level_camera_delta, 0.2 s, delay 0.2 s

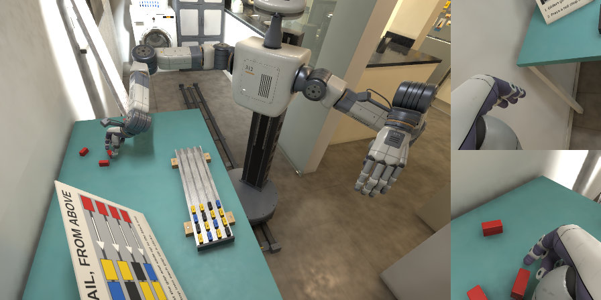R -429 635 685, -36 88 -30, -65 0 76, 30, tips 15 15 124, 15 79 125, 6 43 74, -10 41 66, -21 39 60. L 404 422 412, 0 100 0, 54 0 84, 96, tips 15 12 123, 21 -106 124, 4 -106 125, -13 -107 122, -28 -104 102. Base. Camera 663, 4 66 75, 100 -7 0

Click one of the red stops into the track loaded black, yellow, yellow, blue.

R500504500500500500472t501512500i500485500m500500500r500500500l500500500 L500500500 B500500500
